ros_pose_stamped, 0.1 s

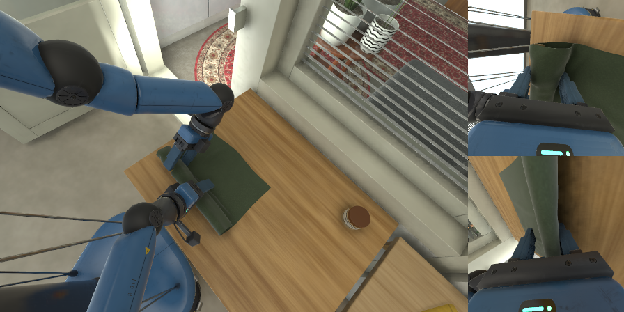R 403 -31 34, 69 9 -71, -72 1 -70, 47. L 393 76 48, -72 -7 -69, 69 0 -72, 56. Base. Camera 293 -200 679, 35 27 -90, 76 -65 9
right_pose: {position: {x: 0.4026, y: -0.0311, z: 0.0342}, orientation: {x: -0.664, y: 0.645, z: -0.237, w: 0.294}}
right_gripper: {position: 0.0469}
left_pose: {position: {x: 0.3925, y: 0.0760, z: 0.0485}, orientation: {x: -0.640, y: -0.661, z: 0.298, w: 0.254}}
left_gripper: {position: 0.0561}
base: {forward: 0.0000, left: 0.0000, turn_left: 0.000}

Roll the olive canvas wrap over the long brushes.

right_pose: {position: {x: 0.4051, y: -0.0311, z: 0.0307}, orientation: {x: -0.664, y: 0.645, z: -0.237, w: 0.294}}
right_gripper: {position: 0.0409}
left_pose: {position: {x: 0.3925, y: 0.0760, z: 0.0486}, orientation: {x: -0.641, y: -0.660, z: 0.299, w: 0.254}}
left_gripper: {position: 0.0538}
